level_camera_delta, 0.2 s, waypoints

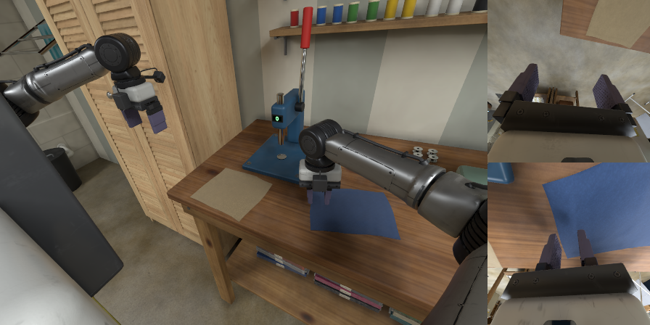R 151 431 445, 4 100 -1, 97 -4 -24, 30. L -285 220 552, 0 100 0, 85 0 -53, 94. Camera 1272, -6 56 83, 99 11 0

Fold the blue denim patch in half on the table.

R488500511500500498500 L500500499
